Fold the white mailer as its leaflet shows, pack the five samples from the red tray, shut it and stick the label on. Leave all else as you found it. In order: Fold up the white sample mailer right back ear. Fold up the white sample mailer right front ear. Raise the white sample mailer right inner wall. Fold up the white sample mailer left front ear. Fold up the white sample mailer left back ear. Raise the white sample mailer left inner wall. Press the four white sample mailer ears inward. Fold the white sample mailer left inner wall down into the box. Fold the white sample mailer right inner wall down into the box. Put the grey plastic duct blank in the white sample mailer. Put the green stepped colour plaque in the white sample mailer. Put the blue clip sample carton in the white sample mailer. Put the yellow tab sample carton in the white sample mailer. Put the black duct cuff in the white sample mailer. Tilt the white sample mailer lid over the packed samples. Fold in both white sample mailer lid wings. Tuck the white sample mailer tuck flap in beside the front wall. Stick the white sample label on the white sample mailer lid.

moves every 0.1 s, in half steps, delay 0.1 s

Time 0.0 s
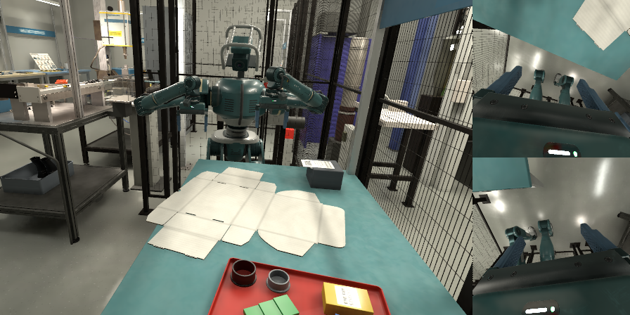C519 R453584573501600499400500492110e389562598 L538569547500600500400500493110e596546584

hold
R500496500 L500496500
R500488500e500488500 L500488500e500488500
R500476500e500474500 L500476500e500474500
R500464500e500464500 L500464500e500464500
R500454500e501460498 L500454500e498458499
R500448500e502454497 L500448500e498452499
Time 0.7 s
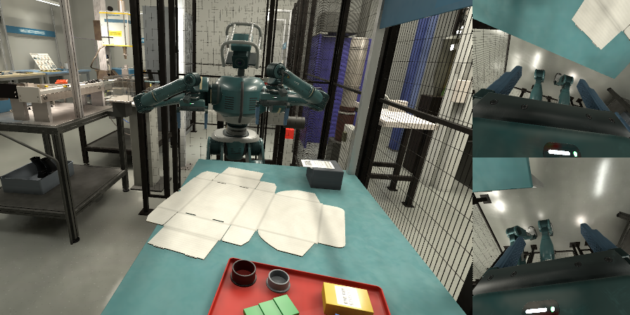C519 R453579573500600499400500492110e389557598 L538564547500600500400500493110e596541584

R500450500e501452498 L500450500e498452499
R500452500e500452500 L500452500e500452500
R500454500e500454500 L500454500e500454500
R500456500e500456500 L500456500e500456500
R500456500e500456500 L500456500e500456500
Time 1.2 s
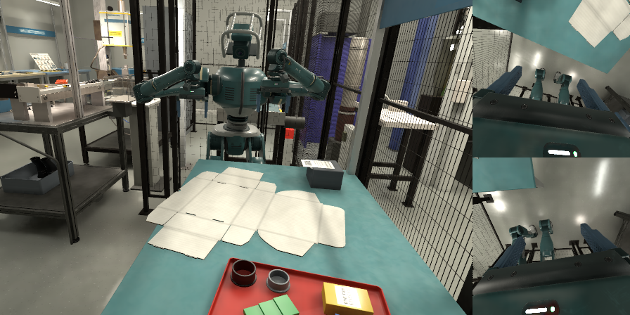C519 R453565573500600499400500492110e389543598 L538550547500600500400500493110e596527584

R500456500e500456500 L500456500e500456500
R500456500e500456500 L500456500e500456500
R500456500e500456500 L500456500e500456500
R500458500e500456500 L500458500e500458500
R500460500e500458500 L500460500e500460500
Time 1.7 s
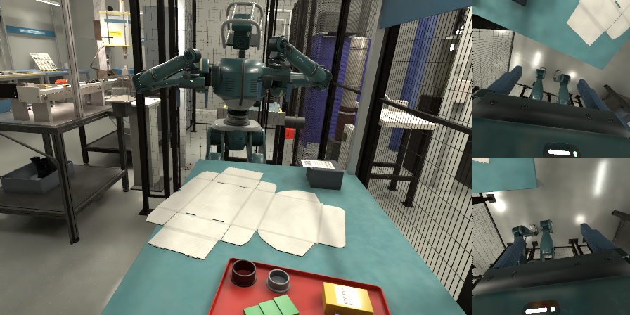C519 R453553573500600499400500492110e389531598 L538538547500600500400500493110e596515584

R500462500e500462500 L500462500e500462500
R500464500e500464500 L500464500e500464500
R500464500e500464500 L500464500e500464500
R500464500e500464500 L500464500e500462500
R500466500e499464502 L500466500e500464500
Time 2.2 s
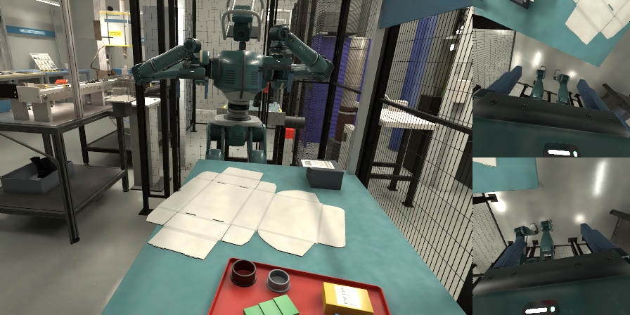C519 R453544573500600500400500492110e389521598 L538528547500600500400500493110e596506584

R500472500e498466503 L500472500e503468500
R500484500e496476505 L500484500e503478500
hold
hold
hold
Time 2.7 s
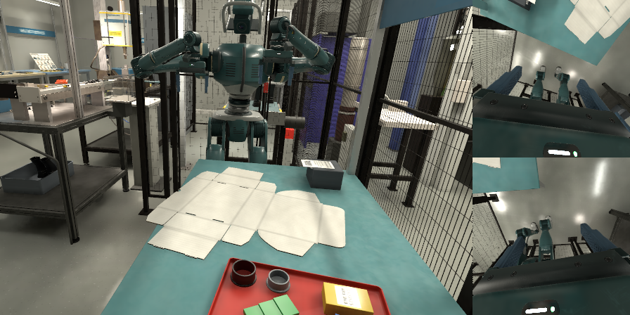C519 R453539573501600499400500492110e389516599 L538524547500600500400500493110e596501584

hold
hold
B500499501
B501496503
B503491507
B504487510
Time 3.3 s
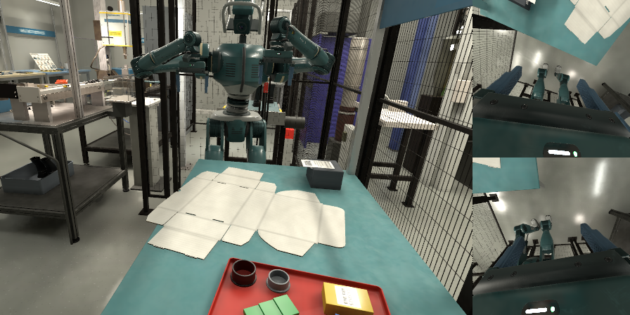C519 R452539573500600499400500491110e388517597 L538524547500600500400500492110e595501584

B505482514
B506478517
B508474520
B509471523
B510468526
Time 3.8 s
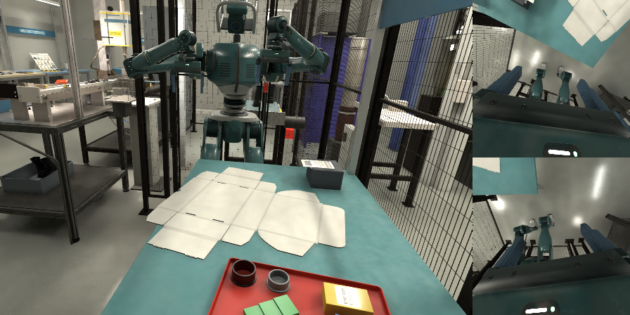C519 R448539567500600499401500486110e382517588 L535524546500600500401500487110e591501585

B511465528
B512464529
B512462529
B512461530
B512461531
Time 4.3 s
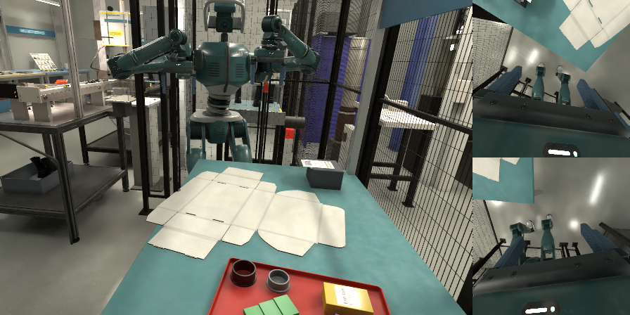C519 R440539554501600500403500476110e373517569 L529524541500600500403500477110e580501587

B513462531
B512462530
B512463529
B511465528
B510468526
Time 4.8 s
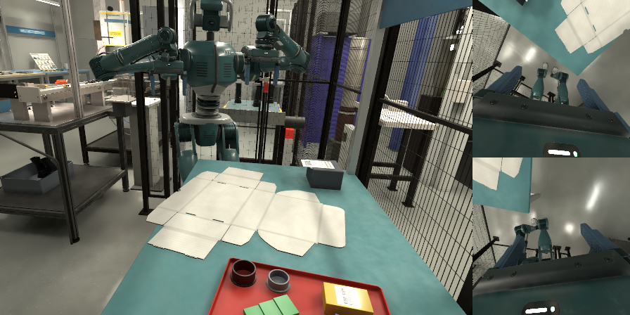C519 R433539537501600500406500465110e364517542 L522524536500600500406500466110e567501587

B509471523
B508474521
B507477518
B505481515
B504486511
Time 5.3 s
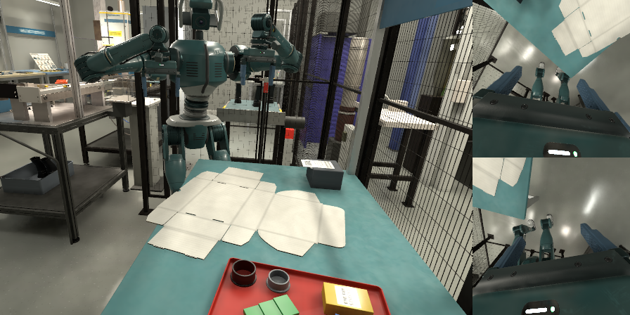C519 R429539526501600500409501458110e360517527 L518524532500600500409500459110e560501586

B503491507
B502495504
hold
B500499501
B500498501
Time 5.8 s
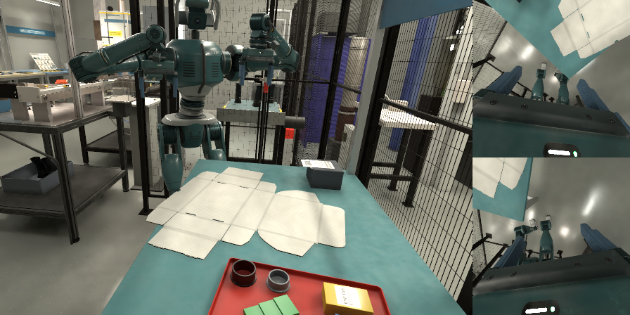C519 R428539523501600500410501456110e360517524 L518524531500600500410500457110e558501586

B501497502
B501496503
B501495504
B502494504
B502494505
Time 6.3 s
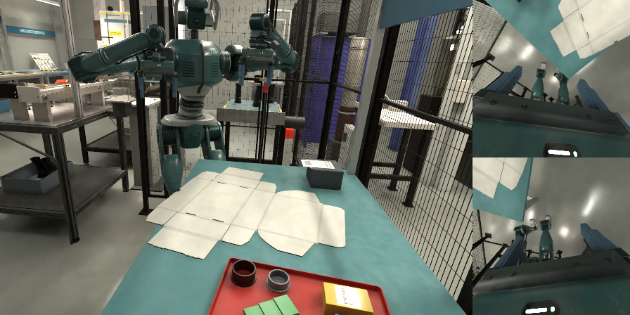C519 R428539522501600500411500455110e359517521 L517524530500600500410500456110e557501586

B502493506
B502492506
B503492506
B503491507
B503491508
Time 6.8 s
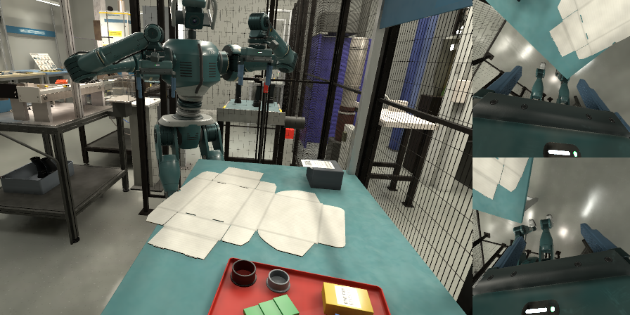C519 R427539519501600500412500453110e359517518 L516524529500600500411500454110e555501586

B502490508
B503490508
B503489508
B503489508
B503489508
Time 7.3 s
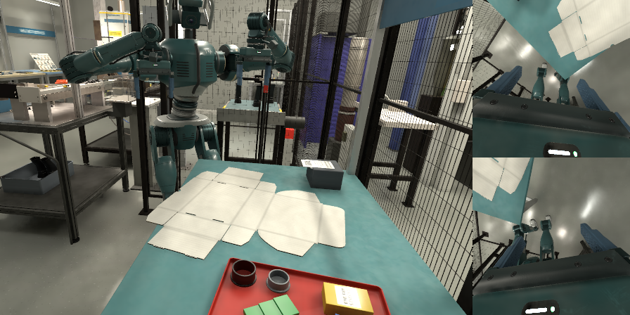C519 R426539515501600500413500450110e357517510 L515524527500600500412500452110e552501585

B503489509
B503489509
B503490509
B503490508
B503490508
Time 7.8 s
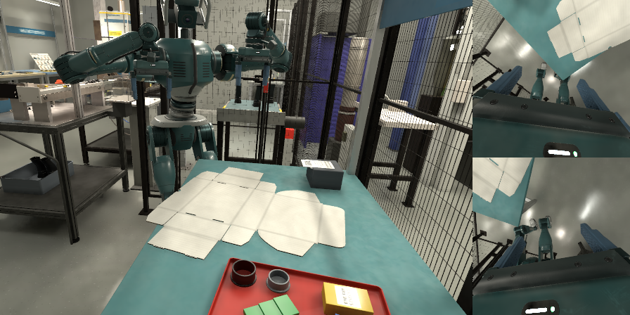C519 R425539511501600500415500448110e357517505 L514524526500600500414500449110e549501585

B503490508
B503491507
B503491507
B503492506
B502492506
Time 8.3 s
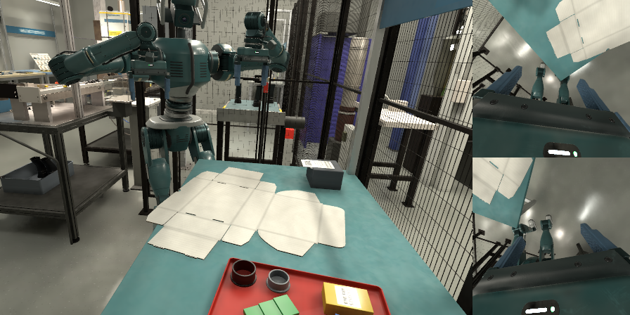C519 R425539506501600500416500445110e357517498 L513524524500600500415500447110e546501584

B502493505
B502494505
B501495504
B501496503
B501496503
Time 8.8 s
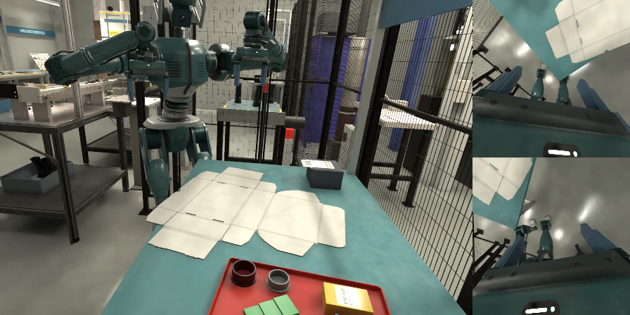C519 R425539504501600500417500444110e356517495 L512524523500600500416500445110e544501583

hold
hold
hold
hold
hold
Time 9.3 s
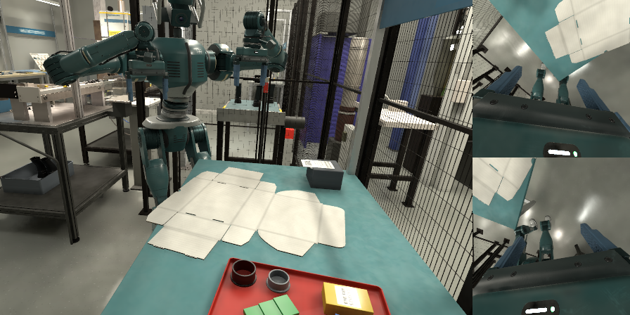C519 R424539503501600500417500444110e356517494 L512524523500600500417500445110e544501583

hold
hold
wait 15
B500497502
B500494504
B500490507
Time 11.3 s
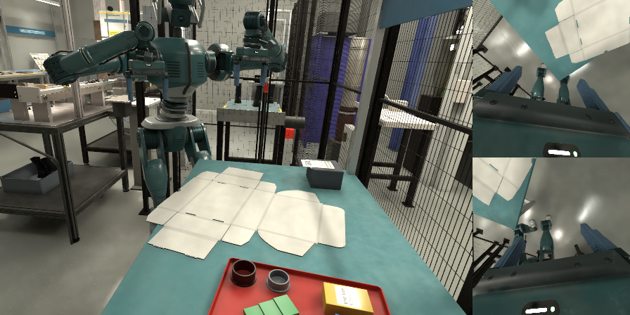C519 R424539503501600500418500443110e356517494 L511524523500600500417500445110e544501583

B500488508
B500484510
B500481512
B500478515
B500476517
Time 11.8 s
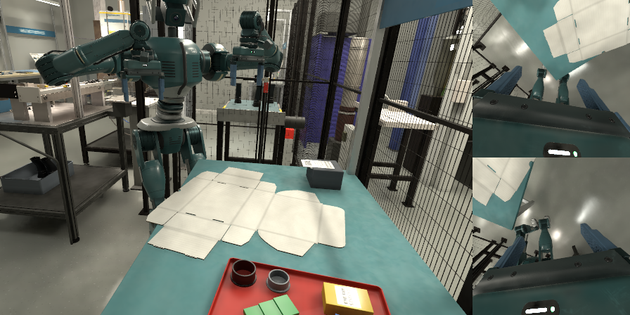C519 R421539498501600500420500440110e353517485 L507524521500600500419500441110e537501583

B500474518
B500471520
B501469521
B501467523
B501465524
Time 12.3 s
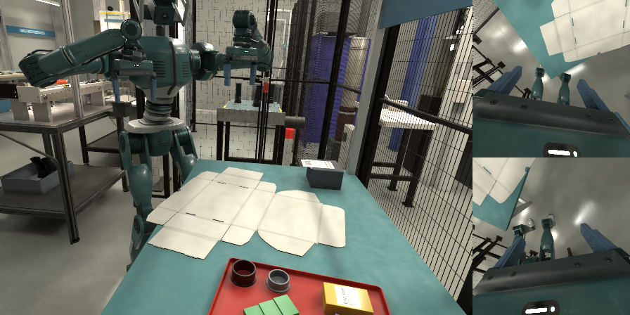C519 R417539489501600500425500434110e350517471 L501524518500600500424500435110e526501582

B500463525
B500461526
B500460527
B501460527
B501459528
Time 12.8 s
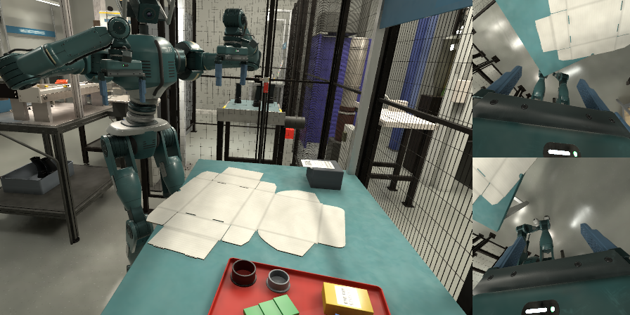C519 R412539477501600500431500428110e347517453 L493524514500600500430500428110e512501580

B501459528
B501459528
B501458528
B501458528
B501459528
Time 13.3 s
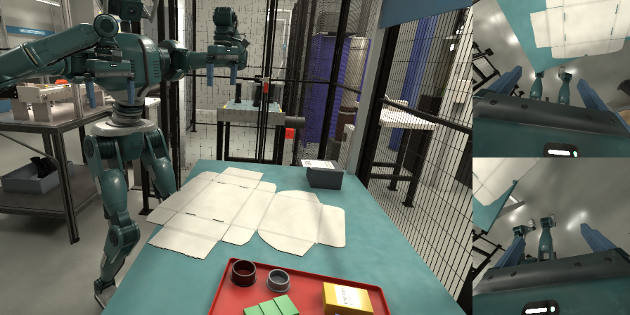C519 R408539464501600500438500422110e346517437 L485524509500600500437500422110e500501577

B500461527
B500462526
B500463525
B501465524
B501466523
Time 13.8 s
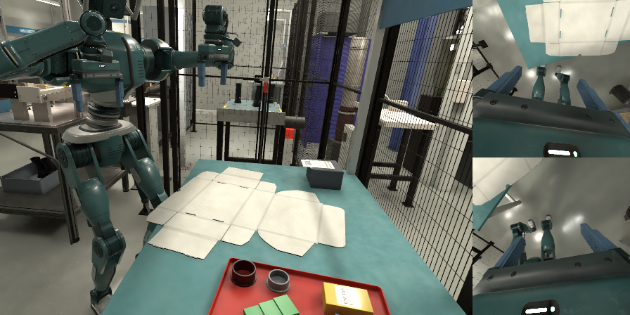C519 R405539450501600500446501416110e347517414 L477524503500600500445500416110e483501571

B501468521
B500470520
B500473519
B500476517
B500479515
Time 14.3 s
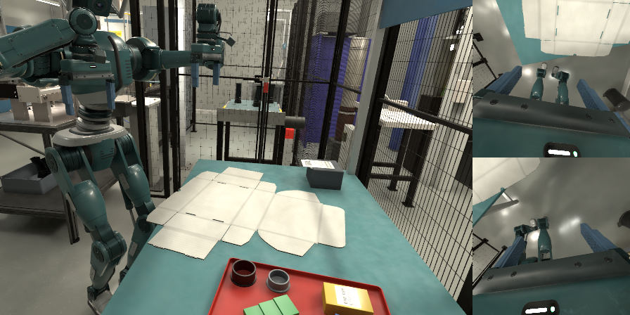C519 R404539440501600500453501412110e348517401 L473524498500600500451500413110e474501567

B500481512
B500484511
B500487508
B500491507
B500494504
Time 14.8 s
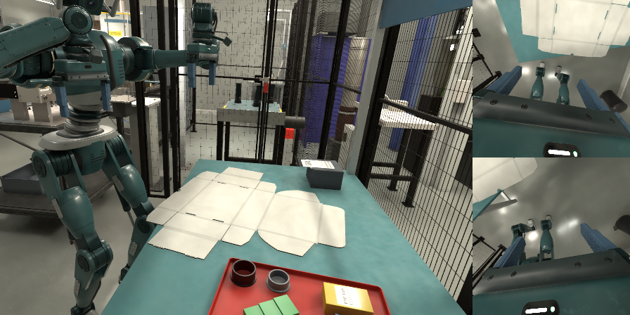C519 R404539435501600500456501410110e349517393 L470524495500600500455500411110e469501564

B500497502
B505496503
B515491507
B528484513
B540477518
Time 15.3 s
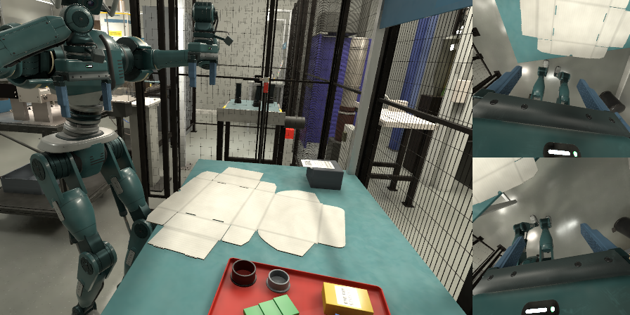C519 R409539431501600500458500409110e356517387 L474523492500600500457500410110e471501560

B549472522
B554470524
B553470524
B548473522
B539478518
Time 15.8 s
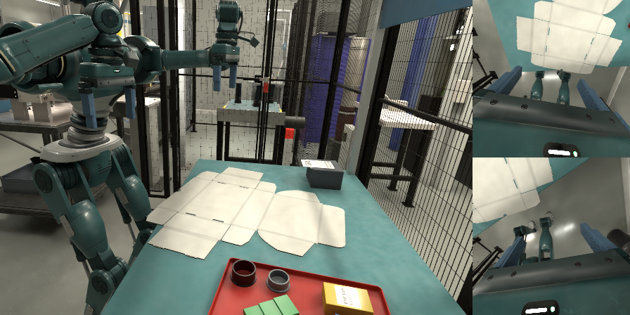C519 R435539410501600500465501406110e384517363 L494524477500600500464500407110e485501545

B527485513
B514492507
hold
hold
hold
